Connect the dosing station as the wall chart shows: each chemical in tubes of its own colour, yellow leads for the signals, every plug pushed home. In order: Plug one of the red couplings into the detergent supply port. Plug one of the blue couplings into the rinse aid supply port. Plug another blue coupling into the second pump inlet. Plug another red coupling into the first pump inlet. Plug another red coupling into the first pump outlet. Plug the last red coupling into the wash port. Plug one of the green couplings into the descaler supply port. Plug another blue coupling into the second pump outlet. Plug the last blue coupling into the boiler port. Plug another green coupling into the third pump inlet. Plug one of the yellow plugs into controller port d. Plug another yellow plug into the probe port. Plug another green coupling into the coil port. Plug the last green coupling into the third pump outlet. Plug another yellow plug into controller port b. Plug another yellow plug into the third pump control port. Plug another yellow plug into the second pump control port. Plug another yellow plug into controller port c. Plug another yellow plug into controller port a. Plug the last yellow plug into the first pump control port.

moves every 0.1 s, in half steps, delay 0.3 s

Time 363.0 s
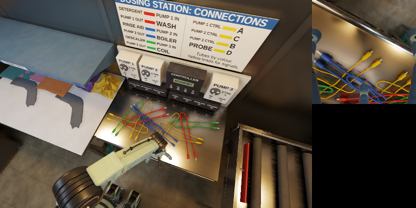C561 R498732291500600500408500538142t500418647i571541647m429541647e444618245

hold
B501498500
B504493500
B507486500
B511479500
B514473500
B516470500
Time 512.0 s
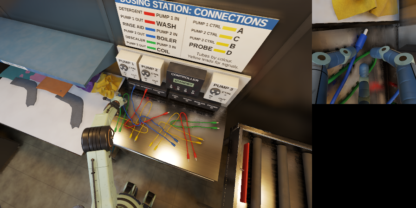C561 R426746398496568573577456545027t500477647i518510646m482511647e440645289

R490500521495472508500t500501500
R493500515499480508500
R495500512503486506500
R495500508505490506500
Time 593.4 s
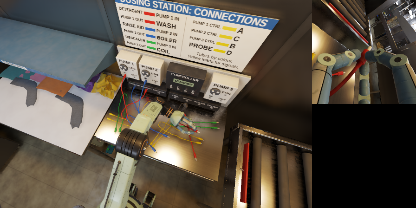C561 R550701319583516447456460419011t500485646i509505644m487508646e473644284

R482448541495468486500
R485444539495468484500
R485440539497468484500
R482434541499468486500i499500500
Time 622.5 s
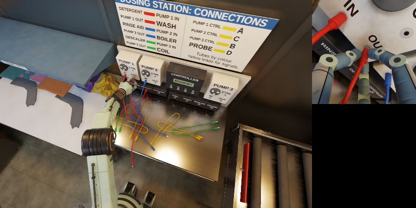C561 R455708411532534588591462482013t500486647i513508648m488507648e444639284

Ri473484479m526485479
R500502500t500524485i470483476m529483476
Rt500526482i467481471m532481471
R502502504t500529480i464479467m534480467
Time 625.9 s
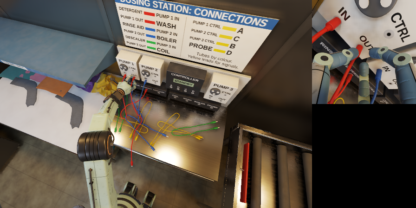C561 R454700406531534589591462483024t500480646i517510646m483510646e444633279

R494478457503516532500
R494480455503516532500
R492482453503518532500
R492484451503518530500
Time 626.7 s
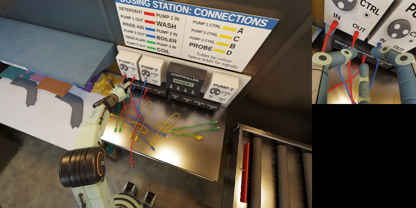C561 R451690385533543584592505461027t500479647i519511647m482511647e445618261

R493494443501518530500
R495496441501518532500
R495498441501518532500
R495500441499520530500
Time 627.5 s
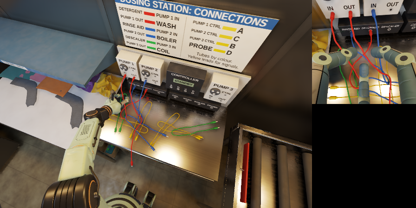C561 R447688359532556577565546440027t500479647i519511647m482511647e447608241

R495512439497522530500
R495514441497522530500
R497516442498522528500
R497520442496524528500
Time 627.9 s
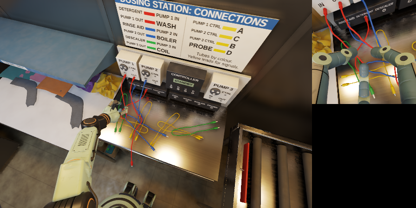C561 R446689346530562572543559431027t500479647i519511647m482511647e449605231

R498520448496522526500
R499514468497514516500
hold
hold
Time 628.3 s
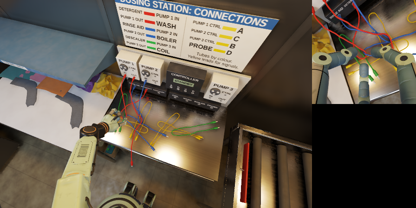C561 R445693333527570566517564425027t500479647i519511647m482511647e452604222

hold
R502510478499510510500t500495500i504502500m496502500
R502520458496520522500
R498524450496524526500
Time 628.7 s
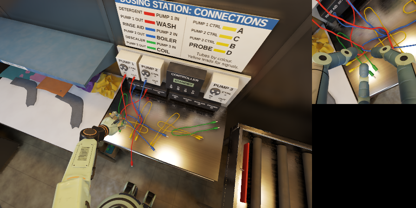C561 R445695330527572564511564424027t500479647i519511647m482511647e452604220

R498526450494526524500
R500530452492528523500
R500532456492528523500
R500532458492528521500
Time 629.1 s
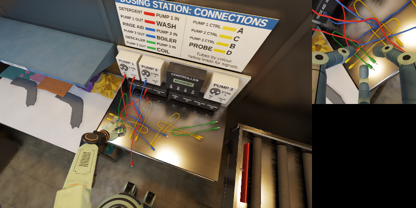C561 R445699321525577559490563423035t500474647i522513647m478513647e454603216

R502534458492530521500
R501534460490530519500
R501536462489530517500
R501538466489528517500
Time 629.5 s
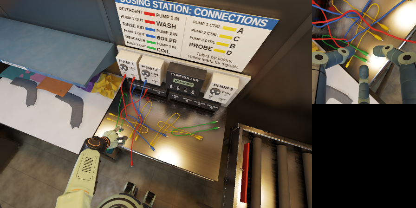C561 R445706311523584550464555425036t500474647i523513647m478513647e454603213

R501538468490530517500
R503538470489532515500
R505538470489532513500
R504538474489532513500
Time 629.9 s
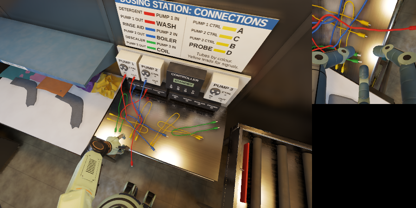C561 R445714303521590538440543432036t500474647i523513647m478513647e454603214

R504534476487532513500
R504536478487532511500
R504536482487532509500
R503536484487532509500
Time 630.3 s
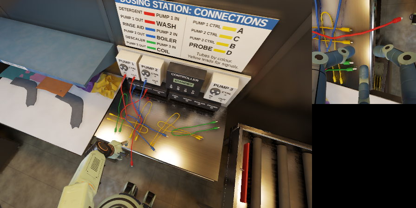C561 R446723296519595526421531446036t500474647i523513647m478513647e453603218

R503536484489534509500
R503536484489534507500
R503536484487532507500
R505546484484528505500
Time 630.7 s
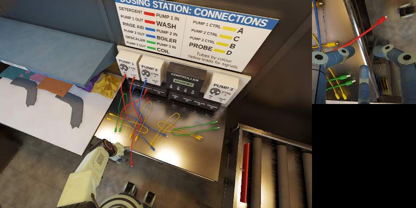C561 R447731292517598513408520465036t500474647i523513647m478513647e451604226

R509556485482522500500
R511566483478514498500
R512574479476508498500
R510568483478504498500
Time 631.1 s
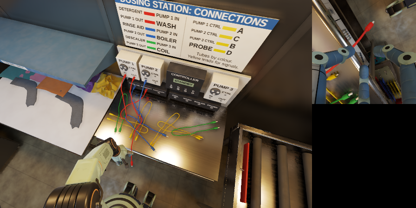C561 R448740288514599498402514485036t500474647i523513647m478513647e450607237

R509556489482502498500
R507542491486500499500
R504530494492500497500
R502514496496502498500
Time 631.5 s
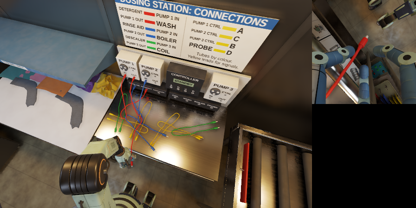C561 R450755284515597481401513489036t500474647i523513647m478513647e448615256

hold
R500500500
hold
R500502500
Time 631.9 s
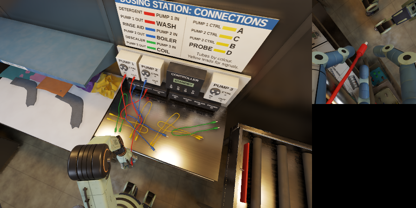C561 R451760282516595475402514489036t500474647i523513647m478513647e448620265

R502512500
R506524501
R506528501
R504528500
R504522500
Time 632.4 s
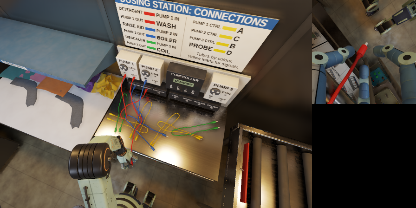C561 R452762282516595475402514489036t500474647i523513647m478513647e448621266

R504518500
R502514500
R502510498
hold
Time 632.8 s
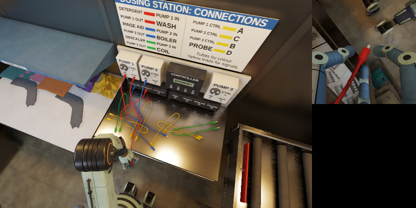C561 R453768282516595475402514489036t500474647i523513647m478513647e448625271

R500502500
hold
hold
R500498500t500506500i495497500m505497500
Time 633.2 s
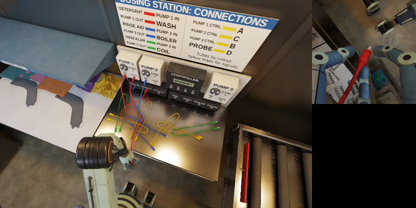C561 R453770282516595475402514489036t500474647i523513647m478513647e449626273

R500496498t500512500i490494500m510494500
Rt500505500i496498500m503498500
R500498500t500504498i494496497m507496497
Rt500504500i496498500m504498500
Rt500504499i496498499m504498499
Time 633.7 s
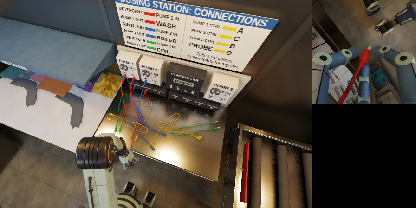C561 R453769282516595475402514489022t500482647i517510647m483509647e449626273

Rt500505498i494497497m506497497
Rt500505497i493496496m507496496
Rt500505498
hold
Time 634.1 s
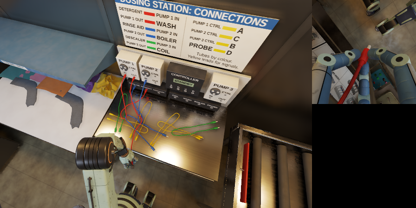C561 R453769282516595475402514489014t500485646i513508646m487508646e449626272

hold
R502490500500496500500
R502480500500494500500
R502468500500490502500
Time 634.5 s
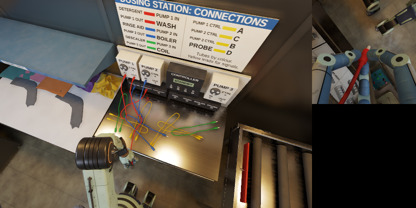C561 R453769282516595475402514489012t500486646i512507645m488507645e449626272

R504454502500486502500
R510436503500480502500
R516422505500472504500
R521420508497468506500
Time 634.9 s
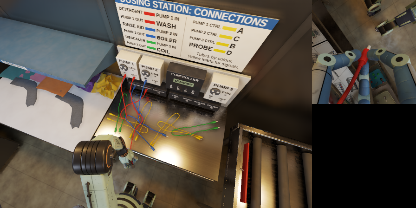C561 R454764282517596476402513483012t500486646i512507645m488507645e449623269

R525422512496466506500
R531430517494466505500
R536438521490466505500
R540444524486468503500
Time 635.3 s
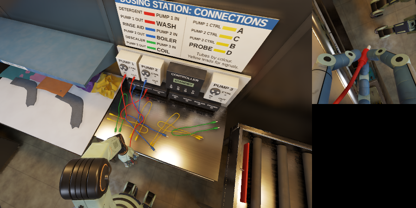C561 R457747284518596479408509462012t500486646i512507645m488507645e450613254

R542448524482470500500
R544454522480470498500
R546460522480470498500
R548462524482470496500
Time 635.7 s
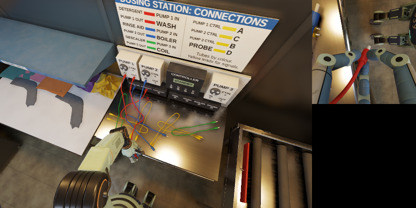C561 R466733288520595476420502440012t500486646i512507645m488507645e452609244

R550464524482470496500i496497498m506495497
R552464523480470496500
R554466521482468494500
R557468519482468494500
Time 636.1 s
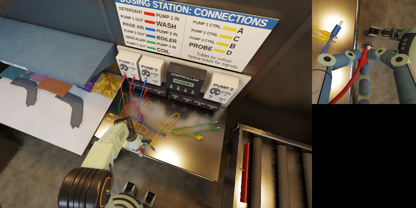C561 R476724293528591468436493424012t500486646i512507645m488507645e454610246

R557472517483470492500
R555476519485470491500
R555476519485470491500
R555478519485468489500t500506497m505495497
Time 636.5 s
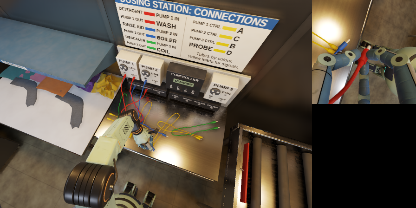C561 R489716297538585463455482412012t500485646i512506645m488507645e456612250

R557480519487468487500
R556480521489468485500
R556482521491468485500
R560488523493468485500
